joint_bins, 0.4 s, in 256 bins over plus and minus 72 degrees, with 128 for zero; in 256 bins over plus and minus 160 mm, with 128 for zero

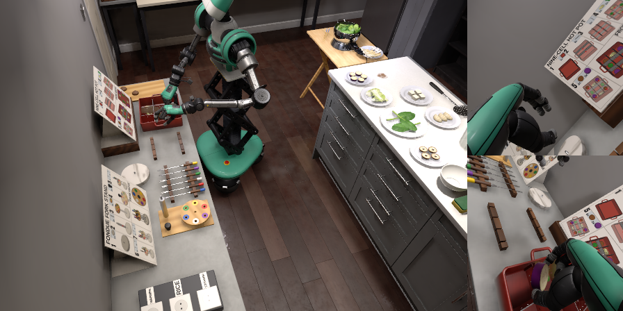R joints 34 4 -57 100 10 -78 31, 428 130 124, 4 2 -100, 85 52 5, 27, tips 15 17 124, 16 73 126, 6 44 65, -10 42 57, -22 41 52. L joints -9 58 6 114 42 -19 2, 541 348 234, 67 0 -74, -70 34 -63, 31, tips 15 -24 124, 23 -70 125, 6 -70 125, -10 -40 66, -22 -38 59. Torso joints 331. Base. Camera 767 1719 1435, -29 -61 -74, -90 43 0

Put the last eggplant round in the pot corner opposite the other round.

127 128 127 127 127 129 128 31 128 128 128 128 128 128 128 128 128 128 128 128 128 128 128 128 128 128 128 128 128 128 83 128 128 128 128 128 128 128 128 128 128 128 128 128 128 128 128 128 128 128
